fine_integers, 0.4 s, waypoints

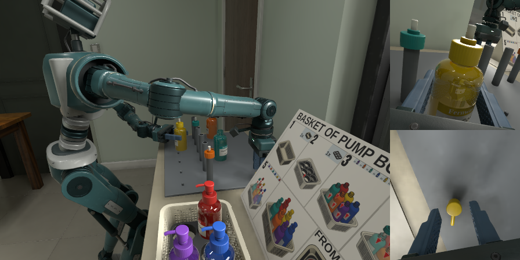R 417 -586 860, 0 0 -100, 50 86 0, 40. L 339 -227 895, 51 -86 0, -86 -51 0, 53. Base. Camera -114 -1010 1241, 52 78 -34, 82 -57 -4
41653,-58640,86011,-8183,-30287,-3,4024,33910,-22701,89504,15998,-9063,15929,5346,0,0,0

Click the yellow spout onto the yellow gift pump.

41488,-58527,84411,-8266,-30268,-5,4024,33870,-22759,89504,15921,-9053,15955,4387,3,1,0
